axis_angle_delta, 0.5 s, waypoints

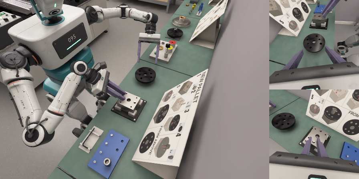R 445 -53 82, 61 28 -75, 42 -91 0, 23. L 448 250 83, 23 -66 -71, -94 -33 0, 100. Base. Camera 710 -409 695, -29 54 -79, 89 46 -1

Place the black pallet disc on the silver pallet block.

right position: 0.2 1.3 3.1; rotation: 0.06 -0.02 1.00 15.9; gripper: 3.3
left position: 0.0 -0.1 -0.3
